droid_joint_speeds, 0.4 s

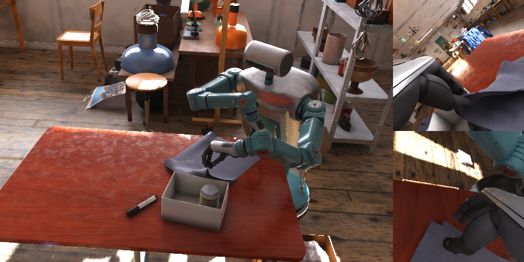R joints 112 -2 -72 102 84 -80 11, 422 139 794, 1 -14 -99, -4 99 -14, 41, tips 15 19 124, 21 74 125, 4 75 125. L joints 102 31 -38 64 91 -71 -34, 766 179 887, 24 -35 -91, -51 75 -42, 0, tips 14 -36 126, 20 -51 126, 5 -51 125. Torso joints 33. Camera 1559 921 1684, -59 -61 -52, -74 67 5

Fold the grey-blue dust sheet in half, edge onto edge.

[-0.03, 0.08, -0.20, 0.00, 0.06, 0.21, -0.25, 0.58, 0.000, 0.000, 0.000, 0.000, 0.000, 0.000, 0.000, 0.000, 0.000, -0.01, 0.00, 0.00, -0.01, 0.00, 0.00, -0.01, 1.00, 0.000, 0.000, 0.000, 0.000, 0.000, 0.000, 0.000, 0.000, 0.000, 0.002]
